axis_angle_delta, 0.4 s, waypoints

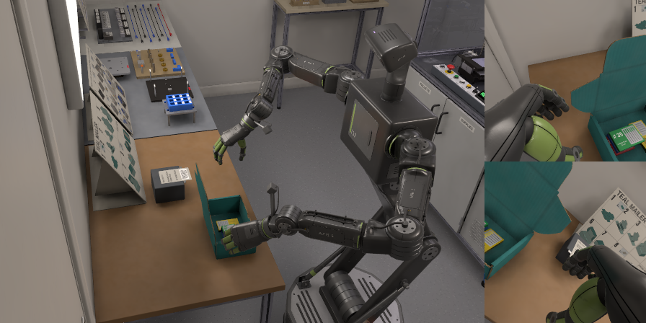R 479 -228 156, 7 0 -100, 99 10 7, 68, tips 15 5 125, 21 88 125, 4 88 125, -12 89 121, -27 90 109. L 563 182 179, -5 -55 -83, -100 2 4, 56, tips 15 -11 124, 21 -82 125, 4 -83 125, -12 -83 121, -28 -85 109. Base. Camera 908 1225 1278, -25 -76 -60, -96 28 4

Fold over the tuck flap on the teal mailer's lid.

right position: 2.8 3.0 0.0; rotation: 0.10 -0.49 -0.86 2.2; gripper: 6.7; thumb: 0.0 0.0 0.0; index: 0.0 0.0 0.0; middle: 0.0 -0.1 0.0; ring: 0.0 0.1 0.0; little: 0.0 0.1 0.0
left position: 7.3 0.7 2.9; rotation: -0.84 0.54 -0.01 12.9; gripper: 5.6; thumb: 0.0 0.0 0.0; index: 0.0 -0.1 0.0; middle: 0.0 -0.1 0.0; ring: 0.0 -0.1 0.0; little: 0.0 0.0 0.0
base: 0.0 0.0 0.0
